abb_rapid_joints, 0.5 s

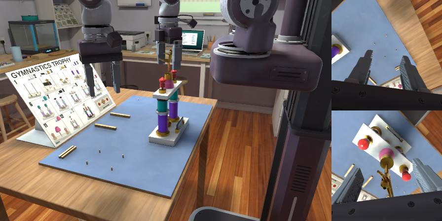R joints -36 9 31 114 0 26 -14, 310 -8 284, 0 0 -100, -76 65 0, 94. L joints 18 16 28 108 0 28 -63, 381 293 275, 0 0 -100, 71 70 0, 53. Torso joints 805. Base. Camera 41 790 471, 30 -86 -40, -94 -33 0
T_ROB_R: MoveAbsJ [-36.0,9.3,30.5,113.6,0.0,26.3,-13.8], vmax, fine, tool0;
T_ROB_R: g_MoveTo 93.9;
T_ROB_L: MoveAbsJ [17.8,15.6,28.3,107.9,-0.1,28.2,-63.0], vmax, fine, tool0;
T_ROB_L: g_MoveTo 52.7;
Set_torso [804.6];
Set_base [0.0,0.0,0.0];

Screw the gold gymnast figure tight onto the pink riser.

T_ROB_R: MoveAbsJ [-35.9,9.5,30.5,113.5,0.0,26.5,-14.0], vmax, fine, tool0;
T_ROB_R: g_MoveTo 38.1;
Set_base [0.0,-0.1,0.0];
